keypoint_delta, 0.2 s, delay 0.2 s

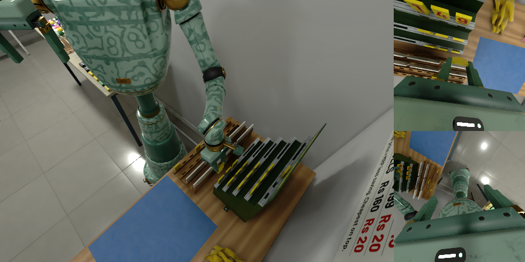R -389 244 400, 0 100 0, -100 0 3, 110. L 68 651 294, 17 97 -17, -70 0 -72, 35. Base. Camera 959, -3 82 57, 100 3 0

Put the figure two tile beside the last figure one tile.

R500500500 L573443467524500525476500475 B500500500
